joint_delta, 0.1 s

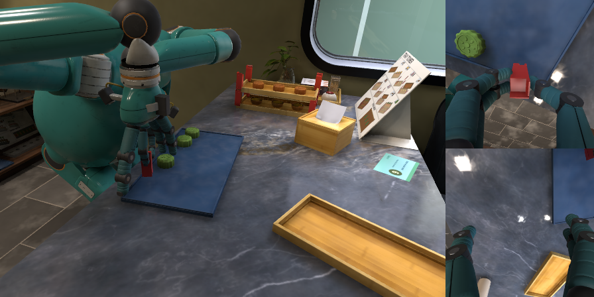R joints 117 121 -67 120 -67 97 120, 382 -419 187, 0 0 -100, 0 100 0, 126, tips 0 -75 146, 12 74 147, -12 74 147. L joints 139 -2 -74 83 -82 89 51, 264 -245 90, 0 0 -100, 43 -90 0, 19, tips 0 18 145, 12 -18 146, -12 -18 146. Torso joints 276. Base. Camera 658 -832 472, -28 84 -46, 94 33 4

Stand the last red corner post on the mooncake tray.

R500499500500500500501500 L520545533532529530521485t500486494i500512496m500512496 B500500500
